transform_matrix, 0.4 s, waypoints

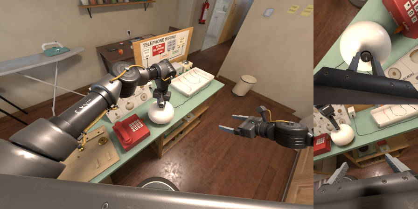R 452 -352 228, 61 47 -64, 61 -79 0, 110. L 620 11 146, -1 1 -100, 25 97 1, 33. Base. Head 5 49. Camera 128 5 708, 66 5 -75, 8 -100 0
right matrix: 0.511 0.611 0.605 0.452 0.389 -0.792 0.470 -0.352 0.766 -0.005 -0.642 0.228; gripper: 0.110
left matrix: -0.969 0.248 -0.005 0.620 0.248 0.969 0.007 0.011 0.007 0.005 -1.000 0.146; gripper: 0.033
base: 0.000 0.000 0.000
head: 0.079 0.851

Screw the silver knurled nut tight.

right matrix: 0.511 0.610 0.605 0.453 0.390 -0.792 0.470 -0.351 0.766 -0.005 -0.643 0.228
left matrix: -0.951 -0.310 -0.005 0.620 -0.310 0.951 0.007 0.011 0.002 0.008 -1.000 0.146; gripper: 0.025
